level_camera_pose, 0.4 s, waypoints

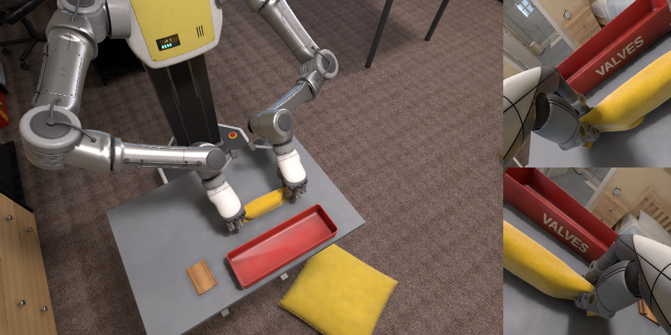R -78 866 369, 5 100 -7, 52 -9 -85, 0, tips 17 39 135, 25 54 136, 7 54 137, -11 52 131. L 81 867 456, 4 100 -8, -43 9 90, 0, tips 17 -39 135, 27 -53 136, 7 -55 137, -11 -52 131. Base. Camera 891, -3 84 54, 100 4 0
R480717342505600493552491415000t500500500i500500500m500500500r500500500 L520717364504600492457509590000t500500500i500500500m500500500r500500500 B500500500

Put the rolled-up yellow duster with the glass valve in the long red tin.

R484695334t503524491i497487494m499490495 L524696356t503476491i495513494m499508496
